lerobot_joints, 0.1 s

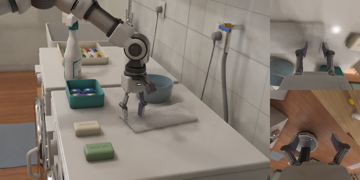R joints 117 0 68 0 -49 0, 679 -247 10, 0 0 -100, 0 -100 0, 96. L joints 133 53 69 -40 -57 -54, 515 660 35, 0 0 -100, -57 -82 0, 48. Torso joints 608. Camera 948 -196 502, -42 83 -37, 88 47 6
{"right_j1.pos": 116.8, "right_j2.pos": 0.1, "right_j3.pos": 67.7, "right_j4.pos": 0.0, "right_j5.pos": -49.0, "right_j6.pos": -0.1, "right_grip.pos": 100, "left_j1.pos": 133.3, "left_j2.pos": 52.8, "left_j3.pos": 69.3, "left_j4.pos": -40.2, "left_j5.pos": -57.5, "left_j6.pos": -54.4, "left_grip.pos": 50, "t1.pos": 607.7}

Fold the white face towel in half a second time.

{"right_j1.pos": 116.8, "right_j2.pos": 0.1, "right_j3.pos": 67.7, "right_j4.pos": 0.0, "right_j5.pos": -49.0, "right_j6.pos": -0.1, "right_grip.pos": 100, "left_j1.pos": 131.9, "left_j2.pos": 52.8, "left_j3.pos": 69.3, "left_j4.pos": -39.6, "left_j5.pos": -56.1, "left_j6.pos": -55.1, "left_grip.pos": 50, "t1.pos": 607.7}
